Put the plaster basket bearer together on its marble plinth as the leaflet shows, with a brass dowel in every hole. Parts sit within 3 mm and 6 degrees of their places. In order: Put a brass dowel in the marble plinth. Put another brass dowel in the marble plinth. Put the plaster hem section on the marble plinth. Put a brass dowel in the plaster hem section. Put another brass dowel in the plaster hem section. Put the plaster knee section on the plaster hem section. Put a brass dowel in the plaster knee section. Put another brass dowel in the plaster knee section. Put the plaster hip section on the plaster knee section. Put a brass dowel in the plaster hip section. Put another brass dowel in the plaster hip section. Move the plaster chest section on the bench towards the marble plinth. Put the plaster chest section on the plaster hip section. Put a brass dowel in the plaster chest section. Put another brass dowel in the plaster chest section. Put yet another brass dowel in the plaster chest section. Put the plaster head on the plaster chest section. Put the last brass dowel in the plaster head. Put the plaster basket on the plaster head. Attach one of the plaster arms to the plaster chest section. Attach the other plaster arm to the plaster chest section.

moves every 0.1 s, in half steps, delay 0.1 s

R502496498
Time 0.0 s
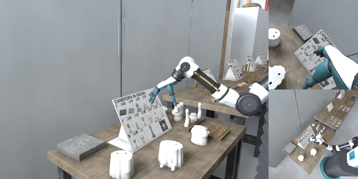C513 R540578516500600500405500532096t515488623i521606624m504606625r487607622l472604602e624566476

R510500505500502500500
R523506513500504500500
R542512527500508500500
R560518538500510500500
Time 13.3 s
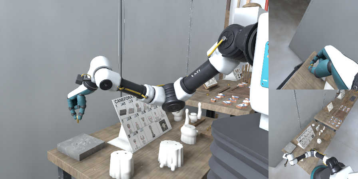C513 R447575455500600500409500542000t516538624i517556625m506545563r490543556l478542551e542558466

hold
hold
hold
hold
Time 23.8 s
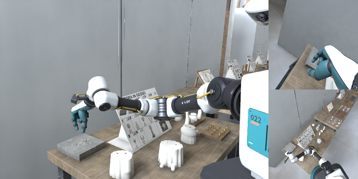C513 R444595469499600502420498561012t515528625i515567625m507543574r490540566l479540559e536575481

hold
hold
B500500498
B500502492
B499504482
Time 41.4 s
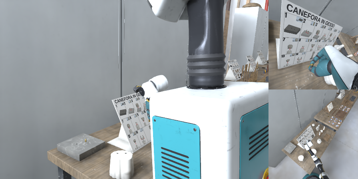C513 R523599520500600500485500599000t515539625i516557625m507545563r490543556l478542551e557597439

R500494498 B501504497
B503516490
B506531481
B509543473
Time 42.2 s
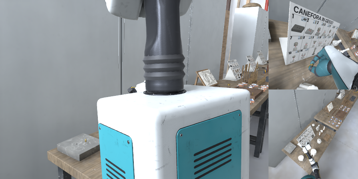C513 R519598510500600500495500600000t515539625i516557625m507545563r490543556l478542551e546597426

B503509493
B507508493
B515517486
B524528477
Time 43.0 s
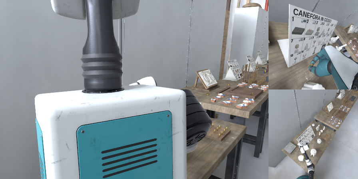C513 R514598509500600501506499600000t515539625i516557625m507545563r490543556l478542551e530597422

B538542464
B533537469
B526530476
B517521483
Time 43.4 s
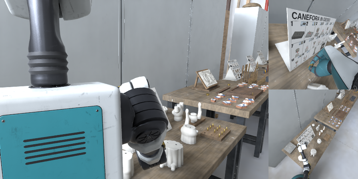C513 R509599512500600500518500598000t515539625i516557625m507545563r490543556l478542551e517597424

B509510491
hold
hold
hold
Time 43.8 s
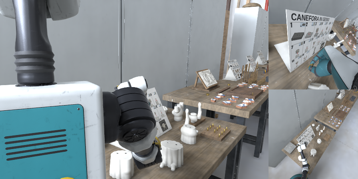C513 R508599513500600500520500598000t515539625i516557625m507545563r490543556l478542551e514597424

hold
R492496500
hold
hold
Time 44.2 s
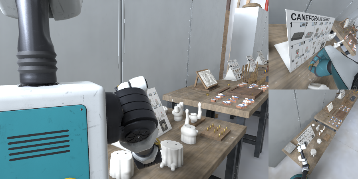C513 R508599513500600500520500598000t515539625i516557625m507545563r490543556l478542551e513597424

hold
hold
hold
R475500490500494500500
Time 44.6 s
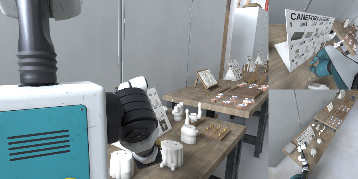C513 R509599513500600500520500598000t515539625i516557625m507545563r490543556l478542551e513597424

R449506485502488498500
R419510475502482498500
R402512472502480498500
R388516471502476498500
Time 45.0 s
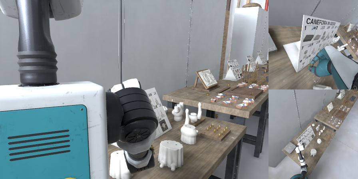C513 R497601510501600501511499599000t515539625i516557625m507545563r490543556l478542551e506600422

R381520475502474498500
R378526489500472498500
R380530503496470498500
R381536519496468500500
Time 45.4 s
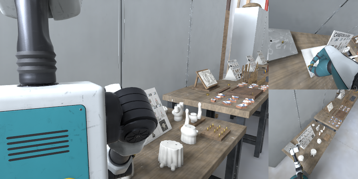C513 R476605506502600502495498600000t515539625i516557625m507545563r490543556l478542551e487604417

R384538529496468502500
R390540535496468504500
R392540537498468504500
R392536531500468504500
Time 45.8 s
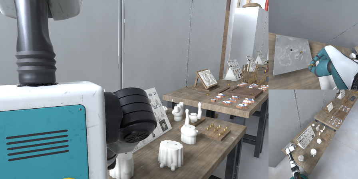C513 R450615512501600498470502595000t515539625i516557625m507545563r490543556l478542551e473598419

R396530522502470502500
R415526513504476502500
R440526506504482502500
R468530502
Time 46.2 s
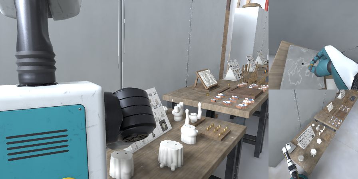C513 R430622517501600499452501587000t515539625i516557625m507545563r490543556l478542551e465590422

R488530499502496502500
R498522498
hold
hold
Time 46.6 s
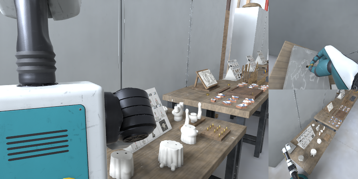C513 R427628517500600500449500586000t515539625i516557625m507545563r490543556l478542551e464589422

hold
R500498498502500500500
R500502498506500502500
R500504498508500504500
R500504496510500507500
R500506496
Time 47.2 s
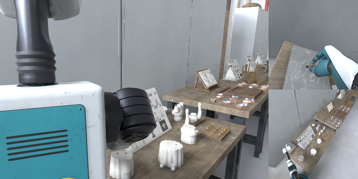C513 R427629517498600503449497586000t515539625i516557625m507545563r490543556l478542551e464591421

R500508498
R500508498
R498508498
R498508498502500500500
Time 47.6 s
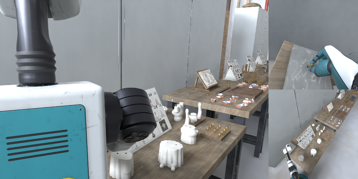C513 R427631517496600505449493586000t515539625i516557625m507545563r490543556l478542551e465593419

R498508498
R500508496
R500508498
R500510498
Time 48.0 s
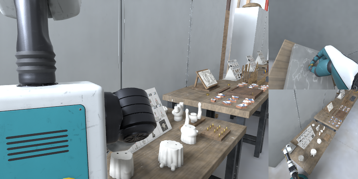C513 R427633517496600506449493586000t515539625i516557625m507545563r490543556l478542551e465594419

R500496498
hold
R498496498
hold
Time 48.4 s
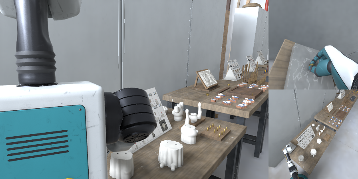C513 R427634517496600506449493586000t515539625i516557625m507545563r490543556l478542551e466593419

hold
hold
Rt501508497
R500494498t501503499i501496499
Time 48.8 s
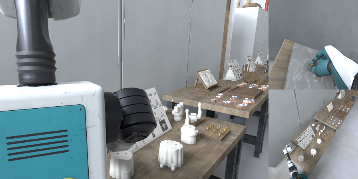C513 R427634517496600506449493586000t515539625i516557625m507545563r490543556l478542551e465594419

Rt500499500i500501500
R500488498t500498500i500503500
R498470498t500496500i499505500
R500452496500502500500t500489500i499510500m500500502r500499502l500499502
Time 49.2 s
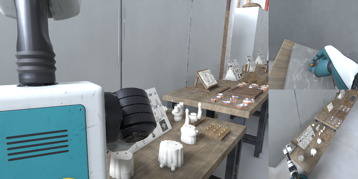C513 R427633517496600506449493586000t515537625i516559626m507545563r490543556l478542551e465594419

R510448493500506500500t500490500i499507500m500499507r500498506l500499503
R527456484498510502500t500493500m500499505r500499504
R552464469496518504500t500498500m500497505r500497504l501498505
R577468457494528504500i500499500m500498504r500498504l501499504
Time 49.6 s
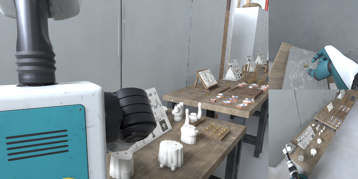C513 R429625517496600506451493587013t515528625i515567626m507544567r490541560l478541554e466594418

R598470444494536506500l501499504
R608470434494540508500l500500502
R613470427493540510500m499501502r500500502
R613470427493538510500r500501501l500500501
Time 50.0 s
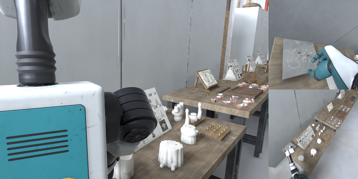C513 R448618506492600504474494596012t515527625i515566626m507542572r490539564l479539559e473605410

R613472429496538508500r500501501
R614472433496538508500m500501501r500501501
R620476443498538504500m500501501
R625480456500536500500
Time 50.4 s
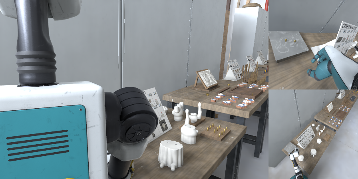C513 R469614493487599504498496600013t515527625i515566626m506542573r490540565l479539559e489614403

R630486470504538496500m500501501
R629490482506536492500
R629494492505536490500
R630498498505534488500
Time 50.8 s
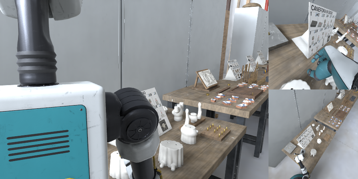C513 R498610486489599510527493596013t515527625i515566626m506544574r490540566l479539560e517615398

R630500498503534488500
R628502498501534488500
R624502496499536490500
R616502497497534490500
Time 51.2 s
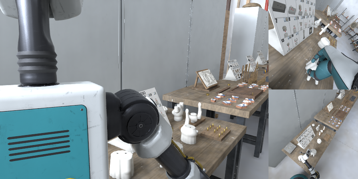C513 R526611486500599513549488586013t515527625i515566626m506544574r490540566l479539560e549601394

R596500498496532492500
R572504498498526494500
R542514499498516496500
R518522497
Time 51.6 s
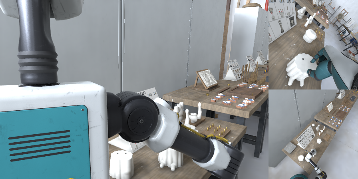C513 R547613486508599511566487574013t515527625i515566626m506544574r490540566l479539560e566582392

R502516498500502498500
R500504498
hold
hold
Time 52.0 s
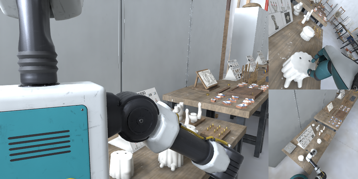C513 R549616485510599510569486571013t515527625i515566626m506544574r490540566l479539560e565585391

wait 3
R498496500
hold
R498496500
hold
hold
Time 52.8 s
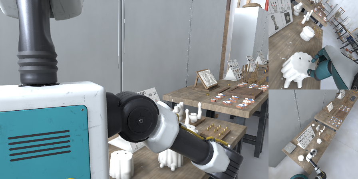C513 R550616486510599510569486571013t515527625i515566626m506544574r490540566l479539560e564585391

Rt500498500i500504500m500500501
Rt500484501i500515500m499503510r500499505l500500501
Rt499462498i501541494m498527535r498509529l501498514
Rt500447487i501550487m497564538r495543547l497520540
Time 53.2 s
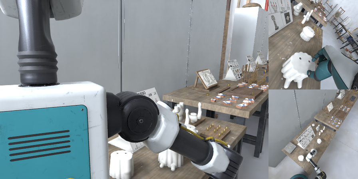C513 R550616486510599510569486571027t515519626i515576626m506545581r490539569l479539560e564586391

Rt498455484i503542485m499579522r494581535l492562539
Rt500472483i503522489m500558501r496575512l489584509
Rt501488490i503512492r502545494l491565486
Ri503507495m500511495r504515494l498531480
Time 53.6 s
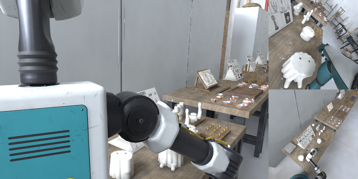C513 R549616486510599510569486571096t514467609i518624611m504623612r484617611l470608598e564586391

Rt501498498r503510495l501507493
R494500506t500507507i502496504m500498504r501500502l503498502
R483508517t500510509i501489509m500492508l503494507
R477524523t500505505i500498501m500499500l502497504
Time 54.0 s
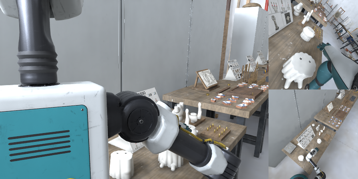C513 R549616487510599510568486572096t515467610i521627610m504628611r488627608l470622587e563587392

R477540519t500504501i500497501m500498500r500495504l501496504
R485546511t500501500i500497503m500495503
R494544504t500501500i500497503m500495504
R498530500i500496503m500496504
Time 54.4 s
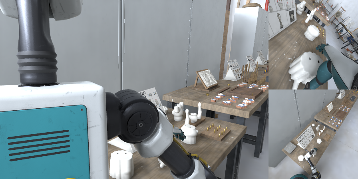C513 R545625490510599510569486572096t515473614i521622614m504622615r488621613l472615594e549601393

Rt500501500i500498501
Rt500501501m500499501
Rt500501501
Ri500498501m500498500
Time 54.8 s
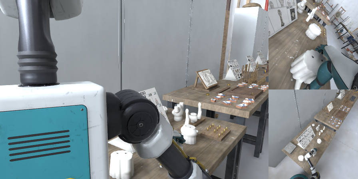C513 R545628490510599510569486572096t515474615i521619616m504620617r488620613l472614595e547604392

Ri500500501m500499500
Ri500501500
Rt500505503i500495503m500496503r500495503l500495504
Ri500493504
Rm500496503r500495503l500494505
Rt500503501i500495503m500496503r500496503l500492505
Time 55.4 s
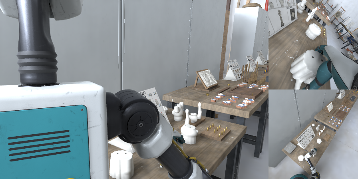C513 R545628490510599510569486571096t515476616i521617618m504617619r488618615l472611597e547603392

Rt500502501i500501500m500496503r500496503
Rt500502501i500501499m500495503r500496503
Rt500502502m500495503r500495503l500499501
Rt500503502m500494503r500495503l500504498
